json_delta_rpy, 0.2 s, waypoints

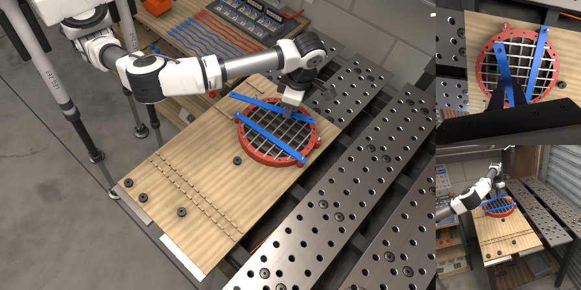R 744 332 107, -1 -1 -100, 52 -85 0, 17. Base. Camera 1077 -176 859, -41 32 -85, 60 80 1

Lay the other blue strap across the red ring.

{"arm": {"position": {"x": 31.8, "y": 21.1, "z": -11.0}, "rotation": {"roll": 0.2, "pitch": -0.7, "yaw": -13.5}, "grip": 0.00}}
